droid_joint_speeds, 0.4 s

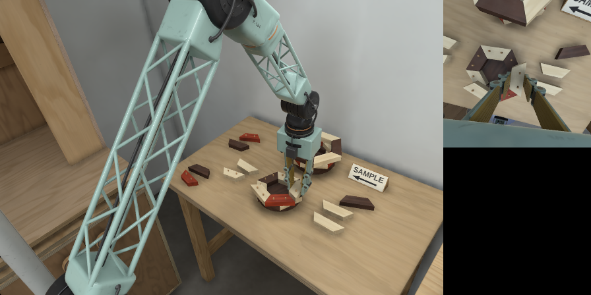R joints -1 38 109 0 34 -8, 758 10 100, -1 0 -100, 16 -99 0, 37. Torso joints 155. Base. Camera 44 -459 927, 52 62 -60, 70 -71 -13

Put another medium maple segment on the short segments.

[0.00, 0.05, 0.01, 0.00, -0.06, 0.00, 0.84, 0.000, 0.000, 0.000, 0.000]
